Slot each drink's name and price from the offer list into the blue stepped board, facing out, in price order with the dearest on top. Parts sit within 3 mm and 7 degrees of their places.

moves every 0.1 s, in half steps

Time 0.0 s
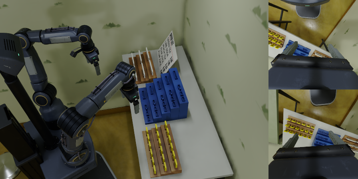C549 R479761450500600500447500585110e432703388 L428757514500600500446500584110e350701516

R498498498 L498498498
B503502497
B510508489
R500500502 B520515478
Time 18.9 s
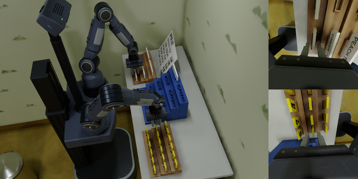C549 R511823459500600500401500487029e464712425 L480836577500600499599500514028e445707574

hold
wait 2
L500500500
L500500500500500500472
hold
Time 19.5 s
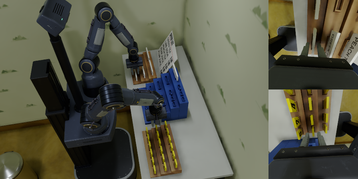C549 R511823459500600500401500487029e464712425 L481837577500600499599500514028e446708574

hold
hold
hold
hold
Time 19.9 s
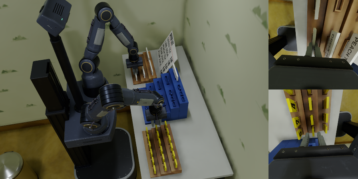C549 R511823459500600500401500487029e464712425 L481836577500600499599500514007e446708574

L498494500
L498478498
L500456498e461480491
L509432491e443476491
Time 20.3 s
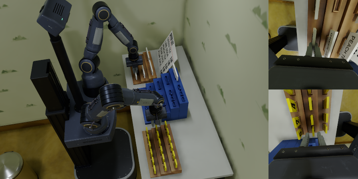C549 R511823460500600500401500487029e464712425 L481832577500600499599500514007e441705573

L523418477
L546426462
L568438448
L577448439
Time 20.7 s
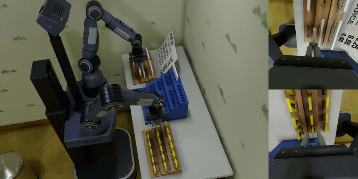C549 R511823460500600500401500487029e464712425 L491816569500600500599500514007e434703571

L579452436
L579454434
L581456434
L579460434
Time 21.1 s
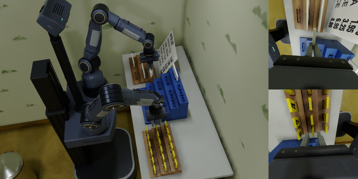C549 R511823459500600500401500487029e464712425 L506807557499600500599501514007e443704563

L579462434
L579462434
L577466437
L562488448
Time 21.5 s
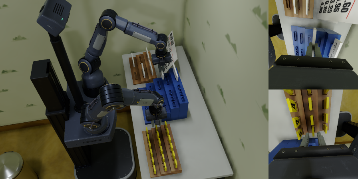C549 R511823459500600500401500487029e464712425 L524799542499600499599501514007e455709555

L542512465e540524465
L520520484
L507518495
L498514502
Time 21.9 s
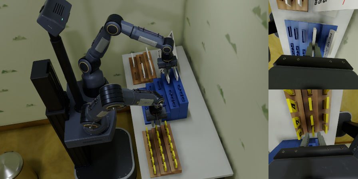C549 R511823459500600500401500487029e464712425 L532802536499600499599501514007e461713550

L498508500
hold
hold
hold
L498502502
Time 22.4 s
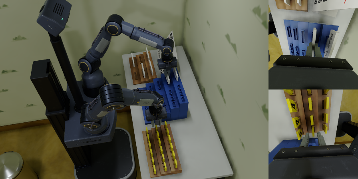C549 R511823459500600500401500487029e464712425 L532803536500600499599500514007e461713550

L498504502
L498506500
L498508500
L498512500
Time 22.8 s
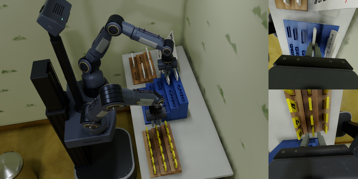C549 R511823459500600500401500487029e464712425 L532805536499600499599501514007e462713550

L498514500
L498514500
L498512500
L498508500
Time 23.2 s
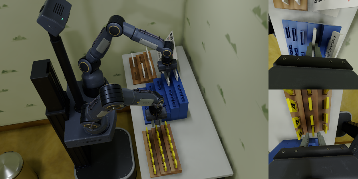C549 R511823459500600500401500487029e464712425 L532808536500600500599501514007e463714549

L498504500
hold
hold
L498504500500500500521
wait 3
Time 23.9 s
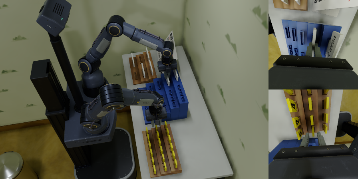C549 R511823459500600500401500487029e464712425 L532808536500600499599501514009e463714549

hold
hold
hold
hold
L498484500
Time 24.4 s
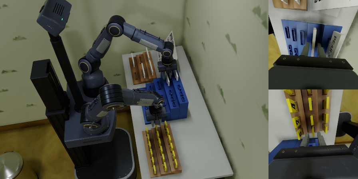C549 R511823459500600500401500487029e464712425 L532808536500600499599501514028e463714549

L498460500
L495436509
L488420520
L475436541
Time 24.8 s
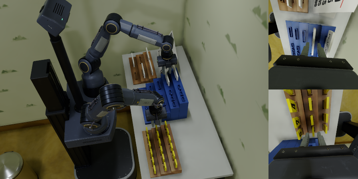C549 R511823459500600500401500487029e464712425 L531796537500600499599500514028e458711552

L462476567
L454506586
L452522590
L452528586
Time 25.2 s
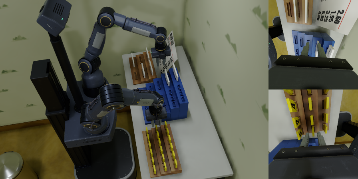C549 R511823459500600500401500487029e464712425 L522795554500600499599500514028e450707561

L453532584e473492531
L453536584
L455538584
L460546573
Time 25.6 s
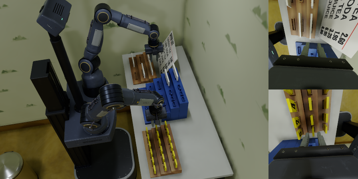C549 R511823459500600500401500487029e464712425 L513803572500600499599500514028e445706568

L468556554
L480558533
L490556517
L495546507
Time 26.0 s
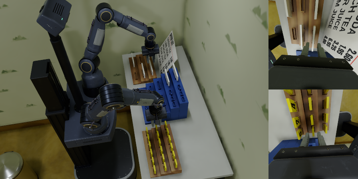C549 R511823459500600500401500487029e464712425 L508815580500600499599501514028e448708572

L496530500
L498512500
L498504500
hold
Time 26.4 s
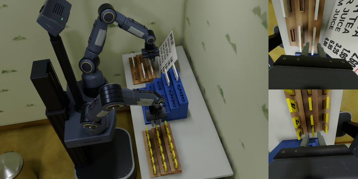C549 R511823459500600500401500487029e464712425 L508820581500600499599500514028e450709572

hold
hold
hold
L500498498
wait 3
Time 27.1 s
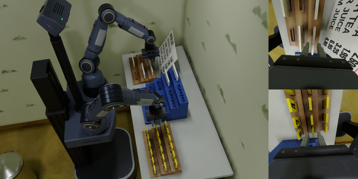C549 R511823459500600500401500487029e464712425 L508820580500600499599501514028e450709572

L500514498
L500530498
L500534500
L498528500
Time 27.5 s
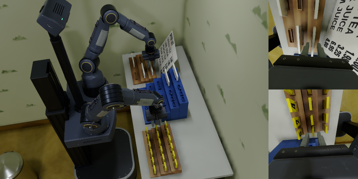C549 R511823459500600500401500487029e464712425 L509825580499600499599501514028e454711572

L498520500
L498512500
L498506500
L498504498
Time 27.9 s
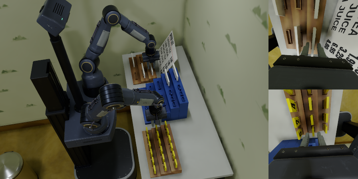C549 R511823459500600500401500487029e464712425 L509828580500600499599501514028e456712572

hold
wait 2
L498498500500500500472
hold
hold
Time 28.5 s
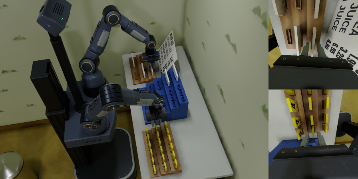C549 R511823459500600500401500487029e464712425 L509829580499600499599501514021e456712572

hold
hold
hold
L498490500
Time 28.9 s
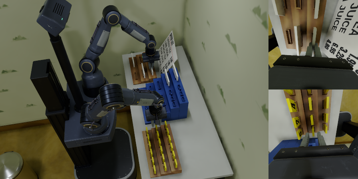C549 R511823459500600500401500487029e464712425 L509828580499600499599501514007e456712572

L498472500
L499454492
L504442479e470480483
L509444459
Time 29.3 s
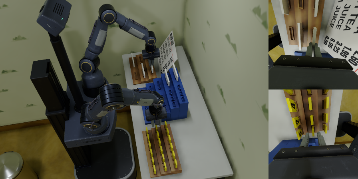C549 R511823460500600500401500487029e464712425 L509820578500600499599501514007e451709571

L516454432
L518464413
L519470405
L519472405
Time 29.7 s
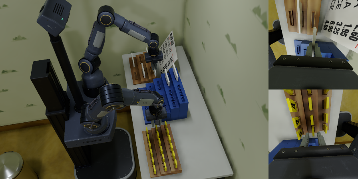C549 R511823459500600500401500487029e464712425 L514811558499600500599501514007e449707564

L517474407
L518474409
L518474411e511502452
L515488426e515504456
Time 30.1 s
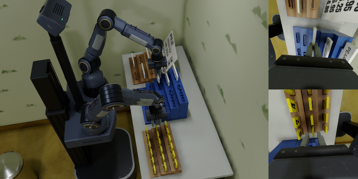C549 R511823459500600500401500487029e464712425 L518806539500600500599501514007e451707555

L510510445e520510467
L504524469
L501524490
L500516500
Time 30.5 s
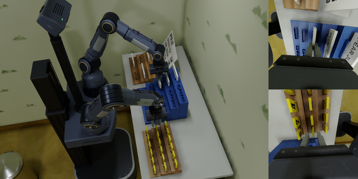C549 R511823459500600500401500487029e464712425 L519810533499600500599501514007e455709550

L498510502
L498506500
hold
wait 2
L498500500
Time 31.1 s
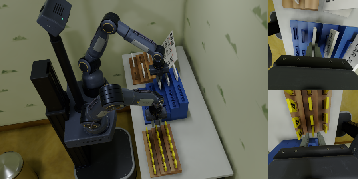C549 R511823459500600500401500487029e464712425 L519812533499600499599501514007e456710550

L498502500
L498506500
L498508500
L498512500
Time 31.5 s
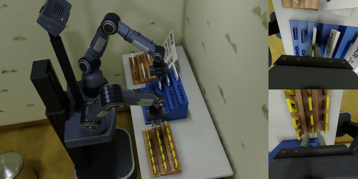C549 R511823459500600500401500487029e464712425 L519813533499600499599501514007e456710549

L498514500
L498514500
L498514498
L498508498
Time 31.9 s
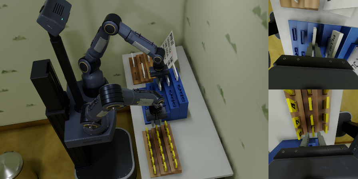C549 R511823459500600500401500487029e464712425 L519816533499600500599501514007e458711549

L498504498
hold
hold
L498502498500500500521
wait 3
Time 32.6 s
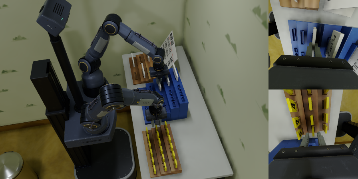C549 R511823459500600500401500487029e464712425 L519817533499600500599501514007e458711549

hold
hold
hold
hold
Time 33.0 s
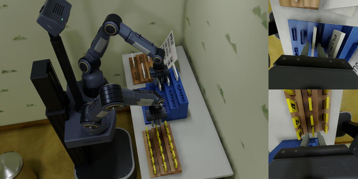C549 R511823459500600500401500487029e464712425 L519817533499600500599501514028e458711549

L498482502
L498454502
L491432513
L481422530
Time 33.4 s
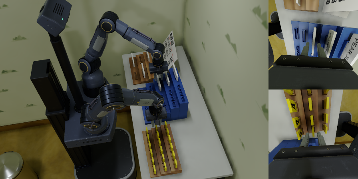C549 R511823459500600500401500487029e464712425 L518807535500600500599500514028e454708551

L468444554
L457484578
L450518592
L447528597
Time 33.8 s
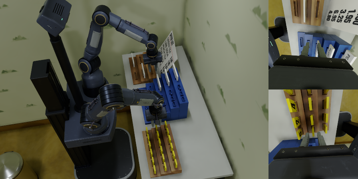C549 R511823459500600500401500487029e464712425 L511804549500600499599500514028e444704561

L445528599
L447528595e470494534
L450534586
L455544578
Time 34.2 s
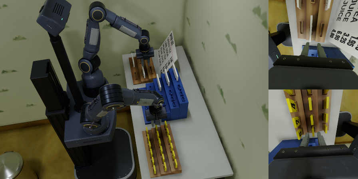C549 R511823459500600500401500487029e464712425 L498812572500600499599501514028e438703569

L465552561
L480556535
L491548513
L496532502
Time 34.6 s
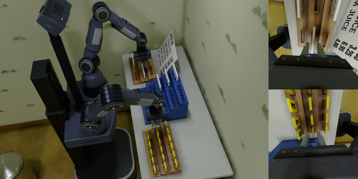C549 R511823460500600500401500487029e464712425 L495823578499600499599501514028e442706572

L498514500
L498504500
hold
hold
L498516500
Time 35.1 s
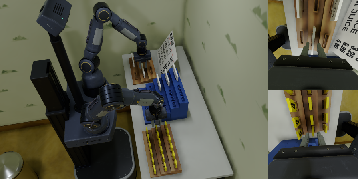C549 R511823459500600500401500487029e464712425 L495824578499600500599501514028e444706572

L496530500
L496532500
L498528500
L498522500
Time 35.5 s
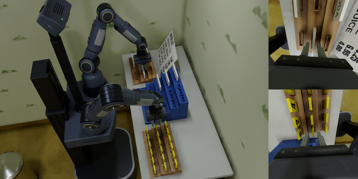C549 R511823459500600500401500487029e464712425 L495831579499600500599501514028e449709572

L498514500
L498506498
L498504498
hold
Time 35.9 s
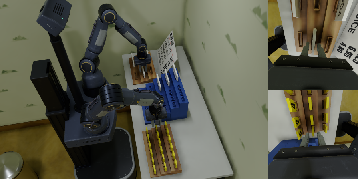C549 R511823459500600500401500487029e464712425 L495833578499600500599501514028e451710572

hold
hold
L498498500500500500472
hold
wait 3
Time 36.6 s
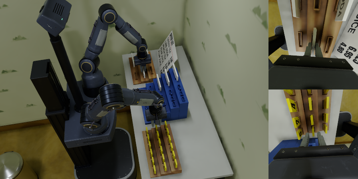C549 R511823459500600500401500487029e464712425 L495833578499600500599501514012e451710572

hold
hold
hold
L500488500
L500468500
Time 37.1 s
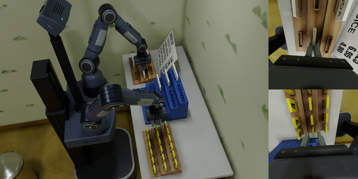C549 R511823459500600500401500487029e464712425 L495833578499600500599501514007e450709572

L502452484
L509446457
L516452428e482484464
L521466407
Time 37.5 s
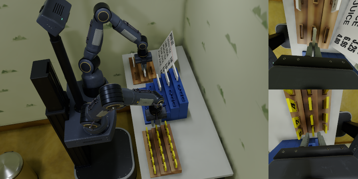C549 R511823460500600500401500487029e464712425 L497822570499600500599501514007e444705568

L524474396
L524478394
L524476394
L522476397
